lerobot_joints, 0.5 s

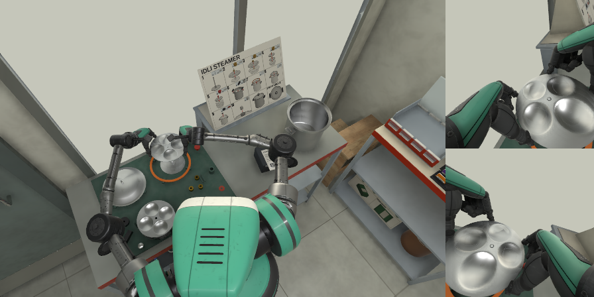R joints 95 46 -84 102 55 -71 81, 604 -124 158, 9 24 -97, 96 -27 2, 63, tips 12 -8 123, 14 98 126, 6 43 72, -10 40 64, -21 39 58. L joints 90 17 -70 56 86 -61 4, 665 -5 160, -14 -22 -97, -82 58 -2, 62, tips 11 7 124, 14 -95 127, 6 -44 73, -10 -40 64, -21 -39 58. Torso joints 229. Base. Camera -116 91 1252, 46 -28 -84, -52 -86 0
{"right_j1.pos": 95.3, "right_j2.pos": 46.0, "right_j3.pos": -84.2, "right_j4.pos": 102.1, "right_j5.pos": 55.2, "right_j6.pos": -70.9, "right_j7.pos": 81.3, "right_grip.pos": 66, "right_thumb_x.pos": 12.4, "right_thumb_y.pos": -7.7, "right_thumb_z.pos": 123.2, "right_index_x.pos": 14.0, "right_index_y.pos": 97.7, "right_index_z.pos": 126.0, "right_middle_x.pos": 6.2, "right_middle_y.pos": 43.4, "right_middle_z.pos": 72.4, "right_ring_x.pos": -9.9, "right_ring_y.pos": 40.0, "right_ring_z.pos": 64.3, "right_little_x.pos": -21.0, "right_little_y.pos": 38.9, "right_little_z.pos": 58.2, "left_j1.pos": 89.9, "left_j2.pos": 17.0, "left_j3.pos": -70.0, "left_j4.pos": 56.2, "left_j5.pos": 86.4, "left_j6.pos": -61.5, "left_j7.pos": 3.7, "left_grip.pos": 64, "left_thumb_x.pos": 11.4, "left_thumb_y.pos": 7.4, "left_thumb_z.pos": 123.9, "left_index_x.pos": 14.0, "left_index_y.pos": -94.9, "left_index_z.pos": 126.6, "left_middle_x.pos": 5.8, "left_middle_y.pos": -43.6, "left_middle_z.pos": 72.7, "left_ring_x.pos": -9.8, "left_ring_y.pos": -40.0, "left_ring_z.pos": 64.2, "left_little_x.pos": -21.4, "left_little_y.pos": -39.1, "left_little_z.pos": 58.3, "t1.pos": 229.5, "forward.pos": 0.0, "left.pos": 0.0, "turn_left.pos": 0.0}

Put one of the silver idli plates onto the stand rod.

{"right_j1.pos": 92.9, "right_j2.pos": 45.7, "right_j3.pos": -85.0, "right_j4.pos": 101.9, "right_j5.pos": 52.7, "right_j6.pos": -68.9, "right_j7.pos": 82.4, "right_grip.pos": 50, "right_thumb_x.pos": 15.4, "right_thumb_y.pos": -4.0, "right_thumb_z.pos": 124.3, "right_index_x.pos": 15.5, "right_index_y.pos": 98.3, "right_index_z.pos": 125.7, "right_middle_x.pos": 6.2, "right_middle_y.pos": 43.4, "right_middle_z.pos": 72.3, "right_ring_x.pos": -10.0, "right_ring_y.pos": 40.1, "right_ring_z.pos": 64.2, "right_little_x.pos": -21.5, "right_little_y.pos": 38.9, "right_little_z.pos": 58.8, "left_j1.pos": 87.6, "left_j2.pos": 16.9, "left_j3.pos": -70.3, "left_j4.pos": 56.5, "left_j5.pos": 85.5, "left_j6.pos": -59.4, "left_j7.pos": 3.4, "left_grip.pos": 60, "left_thumb_x.pos": 16.2, "left_thumb_y.pos": 3.9, "left_thumb_z.pos": 125.1, "left_index_x.pos": 15.4, "left_index_y.pos": -98.0, "left_index_z.pos": 126.4, "left_middle_x.pos": 5.8, "left_middle_y.pos": -43.7, "left_middle_z.pos": 72.7, "left_ring_x.pos": -9.8, "left_ring_y.pos": -40.1, "left_ring_z.pos": 64.1, "left_little_x.pos": -21.0, "left_little_y.pos": -39.1, "left_little_z.pos": 58.8, "t1.pos": 229.5, "forward.pos": 0.1, "left.pos": 0.0, "turn_left.pos": 0.0}
